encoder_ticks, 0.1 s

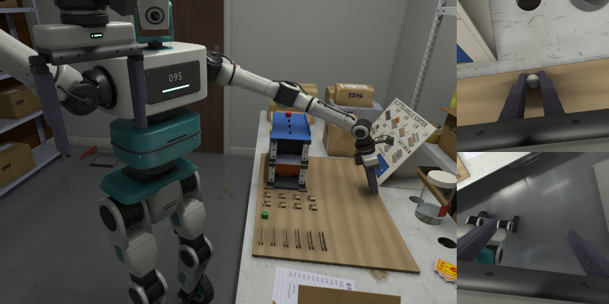R joints -11 130 35 97 -48 101 -152, 371 -348 488, 0 0 -100, 0 -100 0, 128. L joints 61 45 -70 34 71 -54 23, 605 577 31, 29 18 -94, 53 -85 0, 23. Torso joints 400. Base. Camera 833 -583 684, -58 69 -44, 77 64 1
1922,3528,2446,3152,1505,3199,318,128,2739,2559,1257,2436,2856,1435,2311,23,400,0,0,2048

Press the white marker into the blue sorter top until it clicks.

1923,3527,2445,3153,1505,3199,318,128,2752,2596,1257,2505,2842,1400,2346,0,400,0,0,2048
